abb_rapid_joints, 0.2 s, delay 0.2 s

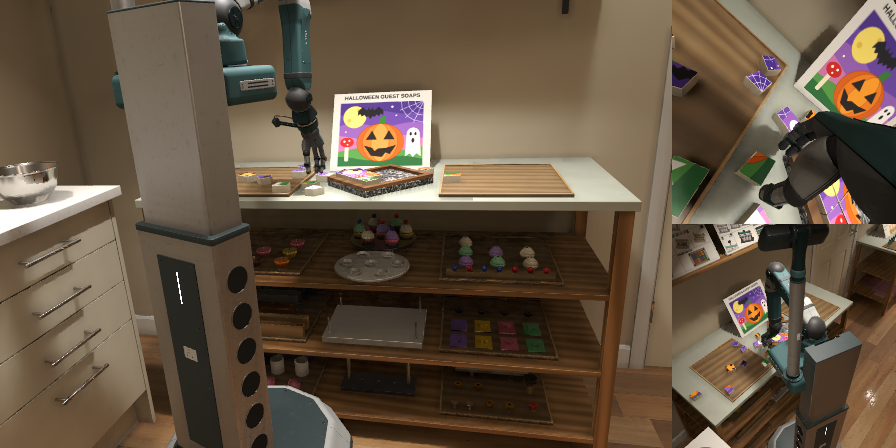R joints -7 58 126 -30 -5, 445 58 65, -18 -8 -98, 96 19 -19, 53, tips 15 13 125, 21 81 125, 4 81 125. Torso joints 876. Base. Camera -831 -954 402, 77 56 -31, 57 -82 -6
MoveAbsJ [-6.9,57.9,126.2,-30.0,-5.4], vmax, fine, tool0;
g_MoveTo 53.2;
Set_thumb [15.0,12.8,124.5];
Set_index [21.3,81.2,125.1];
Set_middle [4.4,80.8,125.5];
Set_torso [875.7];
Set_base [0.0,0.0,0.0];

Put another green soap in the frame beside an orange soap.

MoveAbsJ [-8.9,60.4,128.6,-41.7,-25.0], vmax, fine, tool0;
g_MoveTo 52.9;
Set_thumb [14.9,12.9,124.5];
Set_index [21.3,81.0,125.1];
Set_middle [4.4,80.6,125.4];
